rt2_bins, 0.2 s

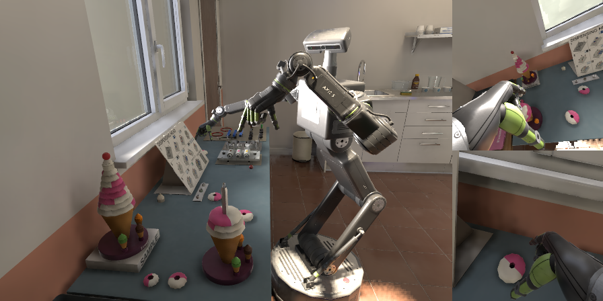R 550 -587 95, 21 40 -89, 89 -46 0, 70, tips 15 -11 123, 15 104 124, 6 44 74, -10 40 66, -21 39 60. L 472 351 417, -1 -18 -98, -100 8 0, 72, tips 15 12 123, 15 -106 124, 7 -43 74, -10 -40 66, -22 -40 59. Base. Camera 732 1131 648, -18 -92 -35, -98 21 -4

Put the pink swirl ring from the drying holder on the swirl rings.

0 125 132 122 128 128 136 69 128 128 128 128 128 128 128 128 128 128 128 128 128 128 128 128 128 128 128 128 128 65 128 128 128 128 128 128 128 128 128 128 128 128 128 128 128 128 128 128
